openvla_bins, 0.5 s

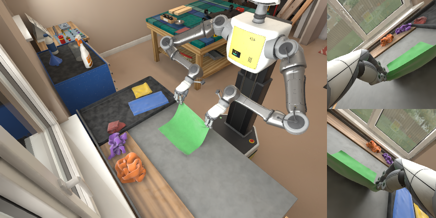R 119 -48 1303, -6 77 64, -80 34 -49, 0, tips 17 44 136, 26 53 135, 6 51 136, -11 52 131. L 272 93 1150, -7 76 64, 80 -34 49, 0, tips 17 -43 135, 26 -54 136, 7 -54 136, -11 -51 132. Base. Camera 1061, -7 -69 -72

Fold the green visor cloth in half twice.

133 128 133 127 127 129 0 128 128 128 128 128 128 128 128 128 128 128 128 134 127 133 128 128 128 0 128 128 128 128 128 128 128 128 128 128 128 128 128 128 128
